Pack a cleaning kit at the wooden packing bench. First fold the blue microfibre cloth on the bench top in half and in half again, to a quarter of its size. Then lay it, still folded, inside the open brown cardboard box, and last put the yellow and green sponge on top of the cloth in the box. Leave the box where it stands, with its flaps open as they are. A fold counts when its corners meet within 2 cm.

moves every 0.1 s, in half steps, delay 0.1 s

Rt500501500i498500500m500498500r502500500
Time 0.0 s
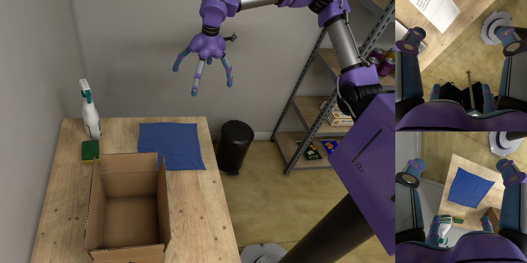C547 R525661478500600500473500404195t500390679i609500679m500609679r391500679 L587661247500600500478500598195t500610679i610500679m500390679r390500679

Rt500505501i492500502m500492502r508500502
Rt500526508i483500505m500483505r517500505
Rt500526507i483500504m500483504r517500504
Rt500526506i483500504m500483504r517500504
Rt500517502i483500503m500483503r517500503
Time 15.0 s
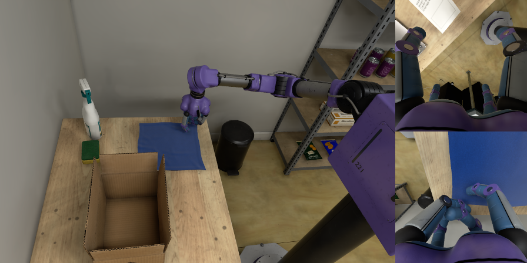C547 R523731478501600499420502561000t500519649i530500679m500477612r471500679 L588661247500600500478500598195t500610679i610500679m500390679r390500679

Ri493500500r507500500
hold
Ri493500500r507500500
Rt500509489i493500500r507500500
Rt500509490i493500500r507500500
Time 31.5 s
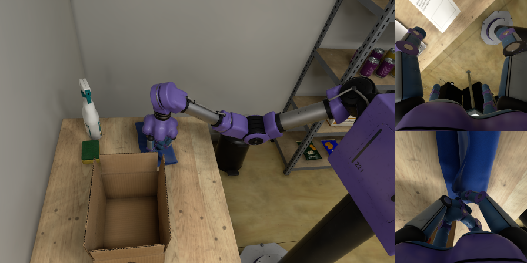C547 R486721429495600499590504456000t500520648i511501679m500477611r489499679 L588661247500600500478500598195t500610679i610500679m500390679r390500679

R493542493504490493500t500508489
R499528501504496496500t500508489
R500510500501498499500
hold
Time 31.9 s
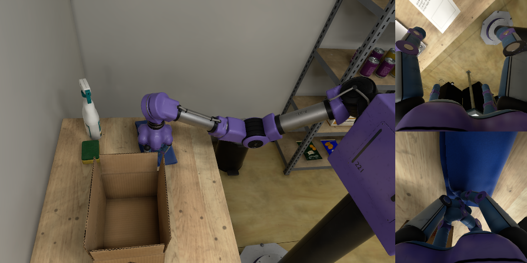C547 R485727428500600500592501461000t500520647i511501679m500476610r489499679 L588661247500600500478500598195t500610679i610500679m500390679r390500679

Rt500509490
Rt500509491i507499501r493501501
Rt500509490
Rt500508489i507499501
Ri507500500r493500500
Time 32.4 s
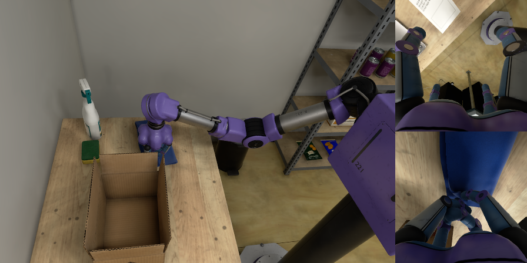C547 R485727428499600500592501461000t500520648i516500679m500477611r484500679 L587661247500600500478500598195t500610679i610500679m500390679r390500679

Ri507500500r493500500
Rt500508488i507500500r493500500
Rt500508489i507500500r493500500
Ri507500500r493500500
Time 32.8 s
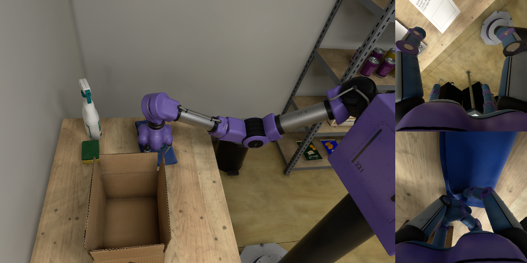C547 R485727428499600500592501460000t500520647i523500679m500476610r477500679 L587661247500600500478500598195t500610679i610500679m500390679r390500679

Rt500509490r494500499
Rt500509491i504500500r496500500
Rt500509491
Rt500509490
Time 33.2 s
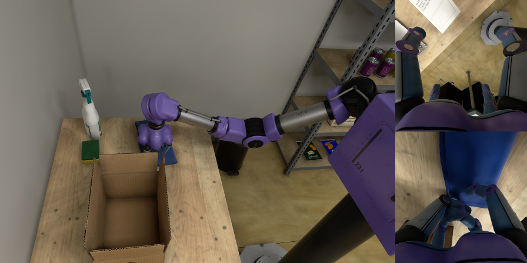C547 R485727428499600500592501460000t500519651i529500679m500476610r471500679 L587661247500600500478500598195t500610679i610500679m500390679r390500679

hold
R500500497
R492500483499500499500t500509488
R484502465497500497500
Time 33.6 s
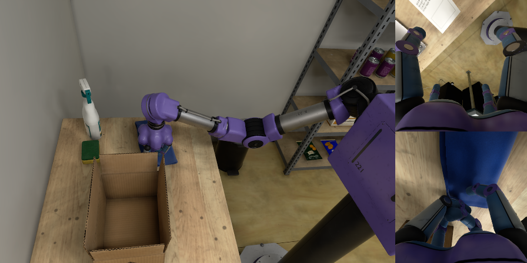C547 R485727426500600500592500460000t500519649i530500679m500477611r471500679 L588661247500600500478500598195t500610679i610500679m500390679r390500679

R480502455499500496500
R480504455499500496500
R480502455497500494500
R479504454497502494500t500509490
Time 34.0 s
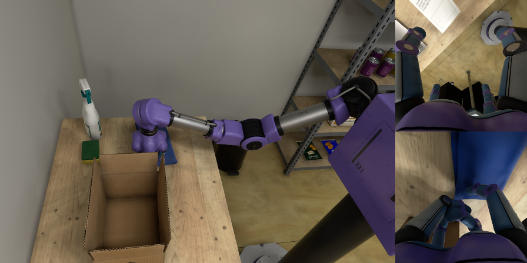C547 R481728417504600498592496461000t500519649i530500679m500476610r471500679 L587661247500600500478500598195t500610679i610500679m500390679r390500679

R478502453496504493500
R478494453495506491500
R480468458492506491500t500509489
R485448470490504493500t500509489
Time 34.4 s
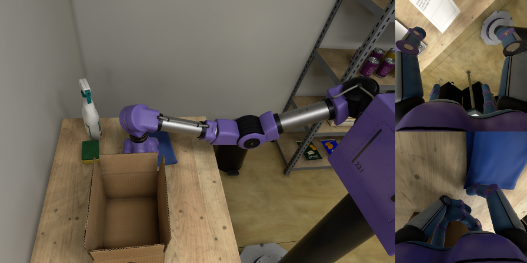C547 R476726407511599494590488457000t500519650i530500679m500477611r471500679 L587661247500600500478500598195t500610679i610500679m500390679r390500679

R497456497493490501500t500508489
R512478524495476510500
R523490536497468514500t500508489
R524490538498466515500
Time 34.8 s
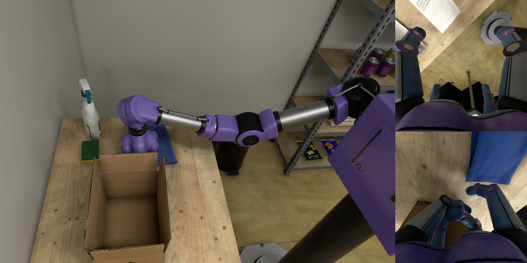C547 R478719410507599491595491471000t500519649i530500679m500476610r471500679 L587661247500600500478500598195t500610679i610500679m500390679r390500679

R524490535501464516500
R524492535501464513500t500509490
R526492536501466513500t500509490
R527494535502466511500
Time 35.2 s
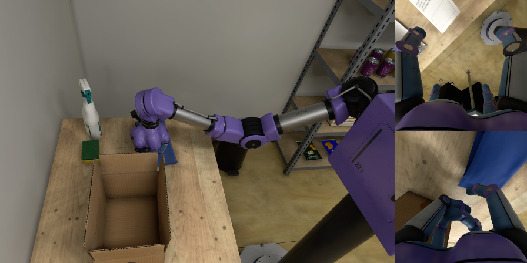C547 R483717417497600493600503496000t500519650i530500679m500477611r471500679 L587661247500600500478500598195t500610679i610500679m500390679r390500679

R529498534504466510500t500509488
R526504531505466509500
R526518531508464506500
R525528526508466503500
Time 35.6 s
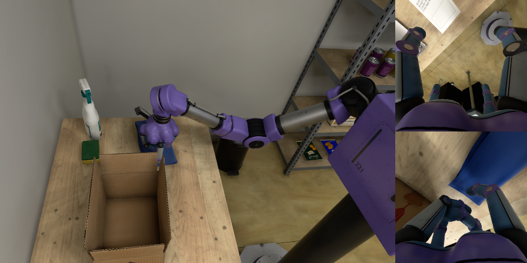C547 R488718424491600495597509522000t500520649i530500679m500477610r471500679 L587661247500600500478500598195t500610679i610500679m500390679r390500679

R515522516506480500500
R504508507t500508490
hold
Rt500509490
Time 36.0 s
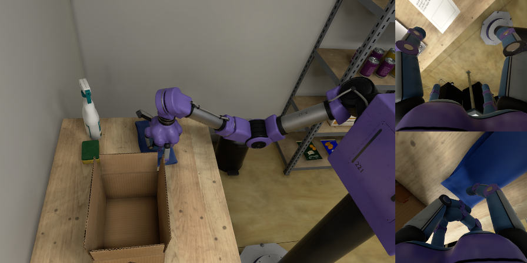C547 R490720426491600497595509531000t500519650i530500679m500476610r471500679 L587661247500600500478500598195t500610679i610500679m500390679r390500679

R500504500
R497526500502500496500t500509488
R496546498502502493500t500508489
R496548498502502493500
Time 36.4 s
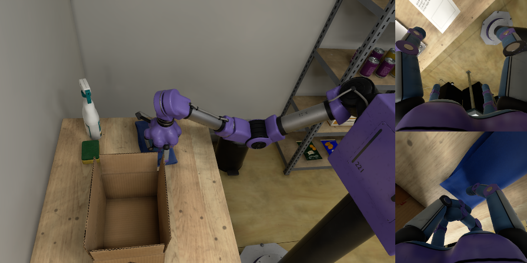C547 R490726426494600498595506531000t500520648i530500679m500477610r471500679 L587661247500600500478500598195t500610679i610500679m500390679r390500679

R497536500t500508489
R500518500501500499500
Rt500509490
Rt500509491
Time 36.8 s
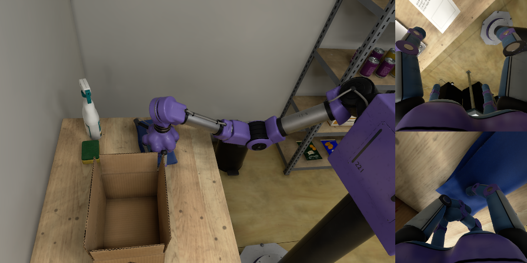C547 R490730426496600499595504530000t500519649i529500679m500476610r471500679 L587661247500600500478500598195t500610679i610500679m500390679r390500679

hold
R500502500i493500500r507500500
Rt500509488
Rt500508489i493500500r507500500
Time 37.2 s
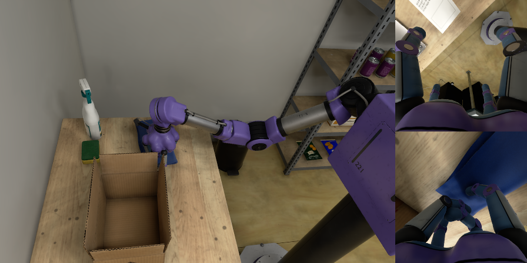C547 R490730426496600499595504531000t500520650i525500679m500477610r475500679 L588661247500600500478500598195t500610679i610500679m500390679r390500679

Rt500508489i493500500r507500500
Rt500508489i493500500r507500500
Ri493500500r507500500
Rt500508490i493500499r507500499
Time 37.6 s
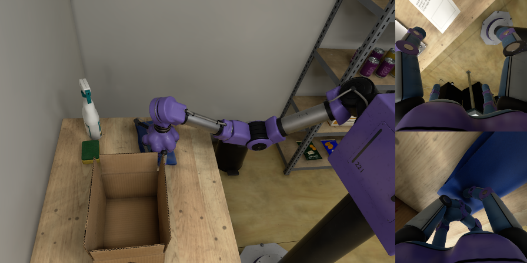C547 R490730426496600499595504531000t500519649i518500679m500476610r482500680 L588661247500600500478500598195t500610679i610500679m500390679r390500679

Ri493500499r509500497
Rt500509490i492500498r510500496
Rt500508489i491500497r510500496
Ri491500497
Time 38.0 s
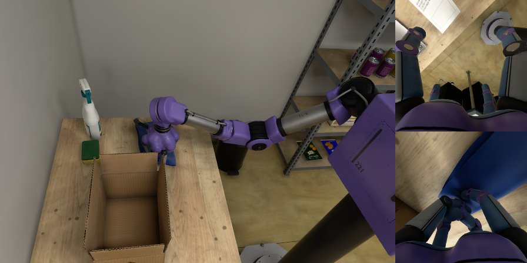C547 R490730426496600499595504531000t500520647i513500679m500477610r487500679 L588661247500600500478500598195t500610679i610500679m500390679r390500679

hold
Rt500508489
R499498501
R497472514499498501500
R492442529498498504500t500508490
R486430546497500506500t500508491
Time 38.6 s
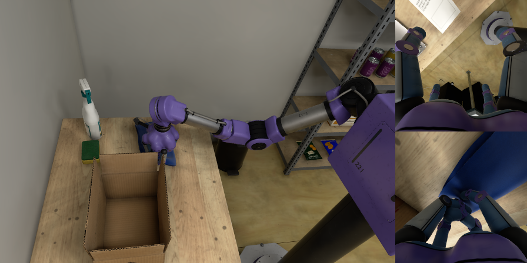C547 R489726428495600498595505531000t500520648i512500679m500476610r486500680 L587661247500600500478500598195t500610679i610500679m500390679r390500679

R481438556498500504500t500509490
R479448566t500508488
R476460571t500508489
R473478577500500497500t500508489
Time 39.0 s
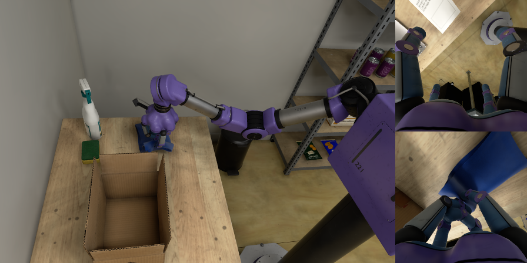C547 R485714440493600498595508531000t500520647i512500679m500477610r487500680 L587661247500600500478500598195t500610679i610500679m500390679r390500679

R473496580502502496500t500508489
R475516578504502496500t500508489
R476530571504502496500t500508490
R480540557503500497500
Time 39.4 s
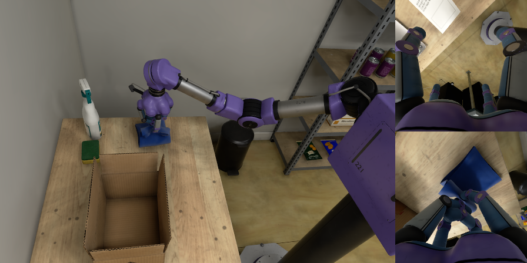C547 R480714457497600499595504531000t500520647i512500679m500476610r487500680 L588661247500600500478500598195t500610679i610500679m500390679r390500679

R484546542503500497500t500508491
R492546524
R497542511501500499500t500508488
R500528503500498500500t500508489
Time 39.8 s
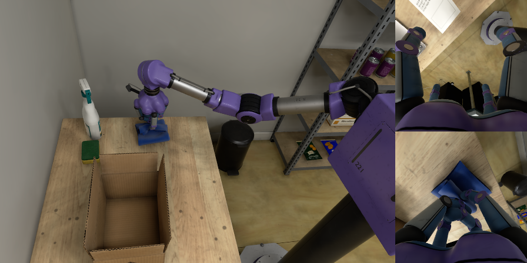C547 R477723465499600500595501530000t500520647i512500679m500477610r487500680 L587661247500600500478500598195t500610679i610500679m500390679r390500679

Rt500508489
Rt500508489
Rt500508489
Rt500508490
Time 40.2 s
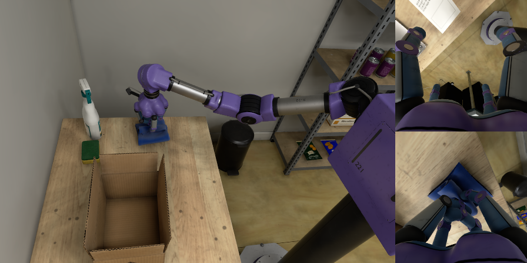C547 R477725465499600500595501531000t500520646i512500679m500476610r487500680 L587661247500600500478500598195t500610679i610500679m500390679r390500679

R502496493
R502494487t500508491
R502498485
R500506486t500508488
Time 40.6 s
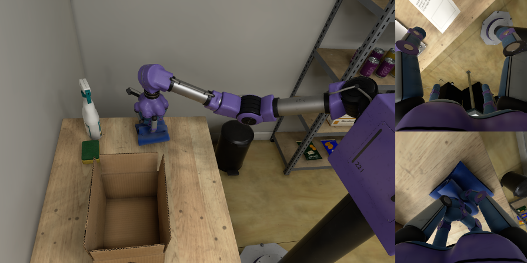C547 R477725463499600500595501531000t500520647i512500679m500477610r487500680 L588661247500600500478500598195t500610679i610500679m500390679r390500679

Rt500508489
R500502497t500508488
hold
Rt500508489
R500498500t500508490
R499484496500494500500t500508491
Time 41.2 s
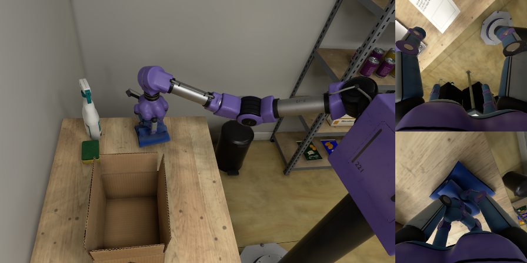C547 R478725462499600500595501531000t500520646i512500679m500476609r487500680 L587661247500600500478500598195t500610679i610500679m500390679r390500679

R499470490500488500500t500508491
R504460480
R509460472t500508488
R514464465t500508489
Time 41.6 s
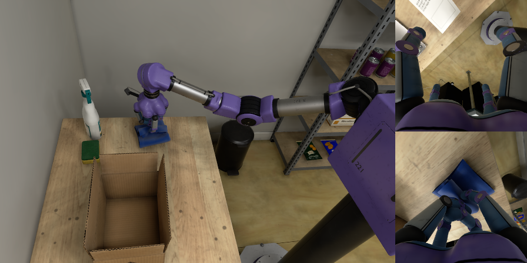C547 R478719459499600500593501536000t500520647i512500679m500477610r487500680 L587661247500600500478500598195t500610679i610500679m500390679r390500679

R517470460t500508488
R516476458
R513484461t500508489
R508492476t500508490
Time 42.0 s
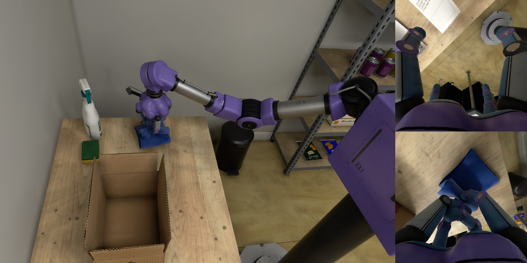C547 R481713451499600500593501536000t500520646i512500679m500476609r487500680 L587661247500600500478500598195t500610679i610500679m500390679r390500679

Rt500508491
Rt500508491
hold
Rt500508488
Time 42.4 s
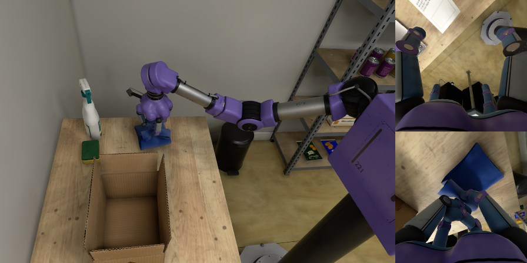C547 R482712449499600500593501536000t500520647i512500679m500477610r487500680 L587661247500600500478500598195t500610679i610500679m500390679r390500679

Rt500508489
R499502501t500508488
R494506514t500508489
R486514529
R482522536t500508490
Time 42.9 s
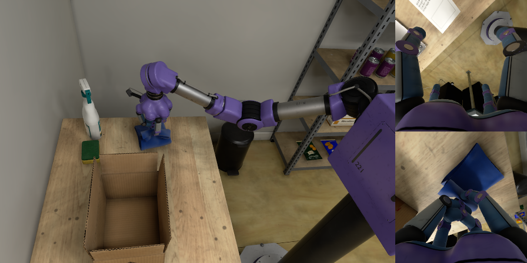C547 R481713451500600500593500536000t500520646i512500679m500476609r487500680 L588661247500600500478500598195t500610679i610500679m500390679r390500679

R485530536t500508491
R489536532t500508491
R492540527
R494538514t500508488
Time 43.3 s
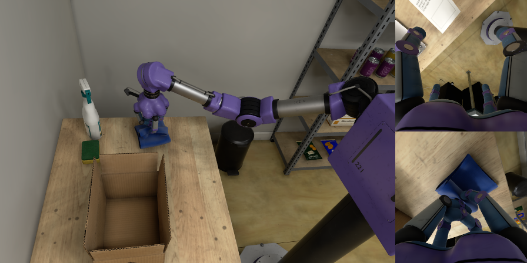C547 R478720458500600499593500536000t500520647i512500679m500477610r487500680 L588661247500600500478500598195t500610679i610500679m500390679r390500679

R497534506t500508489
R500520500t500508488
R500506500t500508489
hold
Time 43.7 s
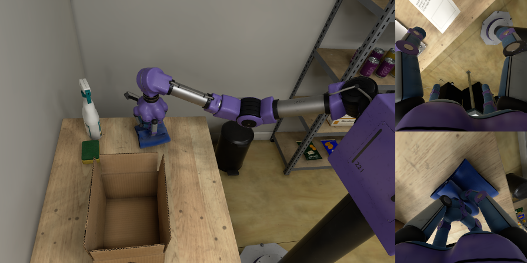C547 R477725459500600499593500536000t500520646i512500679m500476610r487500680 L587661247500600500478500598195t500610679i610500679m500390679r390500679

Rt500508490
Rt500508491i507500501r493500501
Rt500508491
Ri507500501r493500501
Rt500508488i507500500r493500500
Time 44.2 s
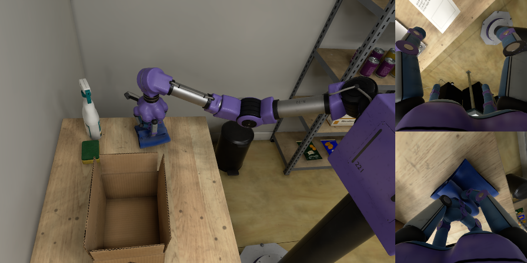C547 R477725459499600500593501536000t500520647i517500680m500477610r482500680 L587661247500600500478500598195t500610679i610500679m500390679r390500679

Rt500508489i507500500r493500500
Rt500508488i507500500r493500500
Rt500508489i507500500r493500500
Rt500508490i507500500r493500500
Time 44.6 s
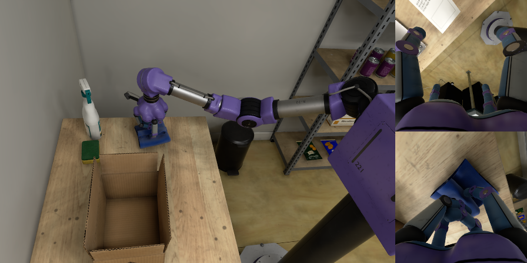C547 R477725459499600500593501536000t500520646i524500680m500476609r475500680 L587661247500600500478500598195t500610679i610500679m500390679r390500679

Ri507500499r493500499
Rt500508490i507500499r493500499
Rt500508491
Ri504500500
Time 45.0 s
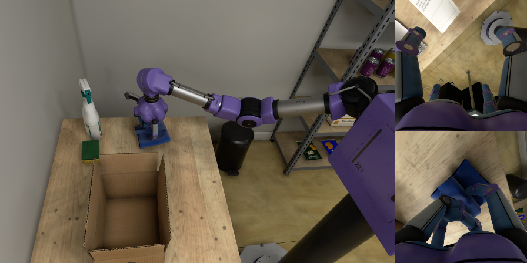C547 R477725459499600500593501536000t500520647i532500679m500476609r467500679 L587661247500600500478500598195t500610679i610500679m500390679r390500679

Rt500508491r499500500
Rt500509491
R495502513
R488502531t500509489
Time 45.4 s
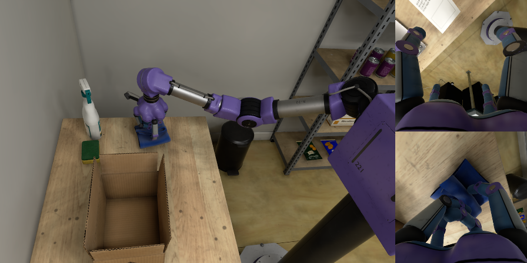C547 R477725459499600500593501536000t500520649i535500679m500476610r465500679 L587661247500600500478500598195t500610679i610500679m500390679r390500679

R484502545500500503500t500508489
R483504549
R480504552500502503500t500508489m500498503
R478502553500504503500
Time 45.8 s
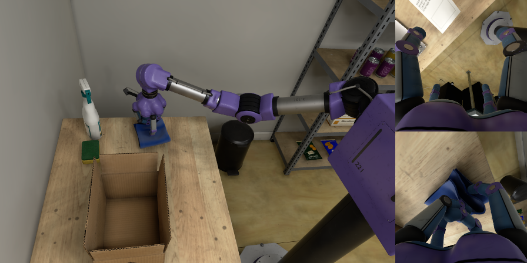C547 R474726468499600499593502536000t500520649i535500679m500476609r465500679 L588661247500600500478500598195t500610679i610500679m500390679r390500679

R481482550500504503500t500508490
R486454541t500508491
R489450524501510501500
R496470507501524501500
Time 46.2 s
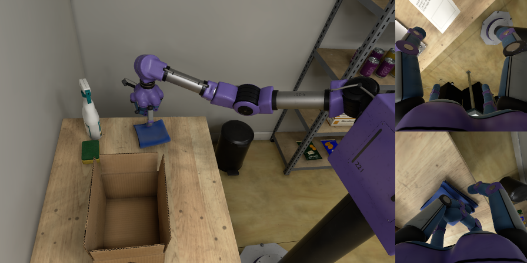C547 R470720478498600499594503533000t500519649i535500679m500476609r465500679 L587661247500600500478500598195t500610679i610500679m500390679r390500679

R499488496500534500500t500509488
R500494492499538499500
R499492490499538499500
R500492492500536500500
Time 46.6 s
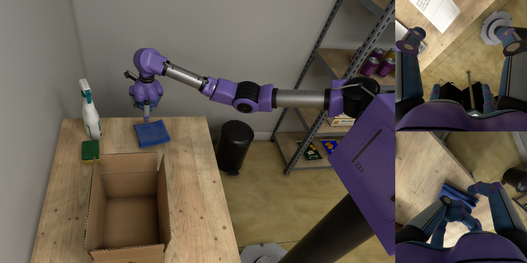C547 R470717477498600499600502509000t500520648i535500679m500476609r465500679 L587661247500600500478500598195t500610679i610500679m500390679r390500679

R500490492500536500500t500508490
R500492492499538499500t500508490
R499492493499538499500t500508491
R499492493500536500500
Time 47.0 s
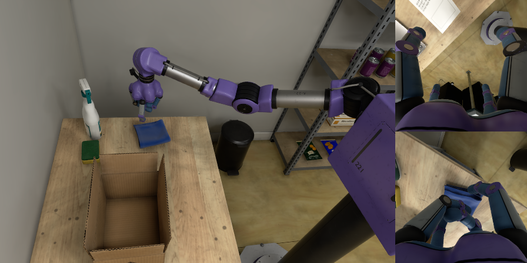C547 R470716475498600499598502481000t500520650i535500679m500476609r465500679 L587661247500600500478500598195t500610679i610500679m500390679r390500679

R500490492500536500500
R500492492500536497500t500508488
R500492492499536499500t500508489
R500492492500536500500t500508489
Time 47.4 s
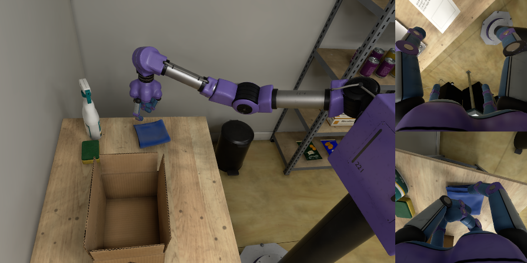C547 R470714474498600500590501456000t500520648i535500679m500477609r465500679 L587661247500600500478500598195t500610679i610500679m500390679r390500679

R500492492500536500500
R499492490499536499500t500508490
R500492492499538499500
R502492493500538500500t500508491
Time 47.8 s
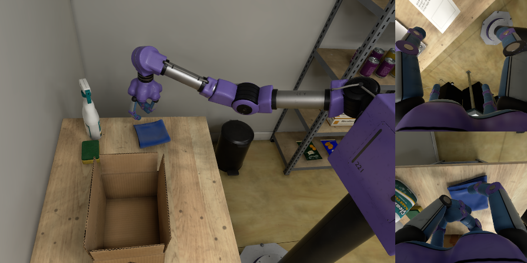C547 R470712472498600500574501433000t500520649i535500679m500476609r465500679 L587661247500600500478500598195t500610679i610500679m500390679r390500679

R499492493500536500500
R499494493499536499500
R499494493499536499500t500508488
R500494492501536499500
